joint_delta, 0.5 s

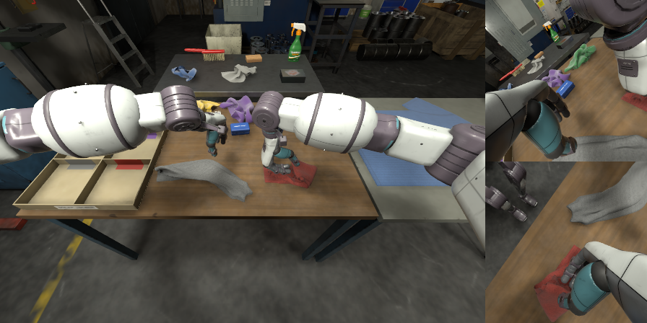R joints 96 37 -84 106 67 -102 -23, 625 -178 873, 1 -79 -61, -1 61 -79, 21, tips 21 37 153, 30 79 155, 6 79 155. L joints 102 50 -88 121 47 -68 62, 672 91 934, -1 0 -100, -96 29 1, 44, tips 22 -25 154, 30 -90 155, 6 -90 155. Torso joints 455. Base. Head 0 50. Camera 206 0 1407, 64 0 -77, 0 -100 0

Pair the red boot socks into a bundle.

R472562575532558593481510t500494500i500506500m500506500 L500500500500500501500499t500500500i500500500m500500500 B500500500 E499500
